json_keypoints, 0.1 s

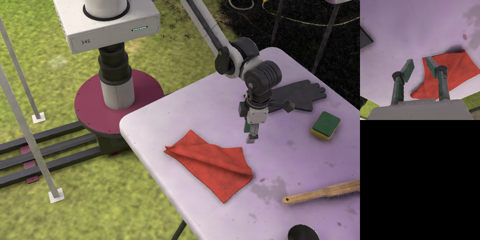R 817 235 803, 0 -1 -100, 95 -32 0, 32. Base. Camera 1437 -271 1788, -59 25 -77, 39 92 1
{"arm": {"points": [817.0, 235.9, 923.4, 792.4, 243.6, 803.4, 841.2, 226.9, 803.4]}, "base": [0.0, 0.0, 0.000]}

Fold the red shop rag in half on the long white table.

{"arm": {"points": [817.8, 227.0, 914.4, 793.2, 234.5, 794.4, 842.1, 218.2, 794.4]}, "base": [0.0, 0.1, 0.000]}
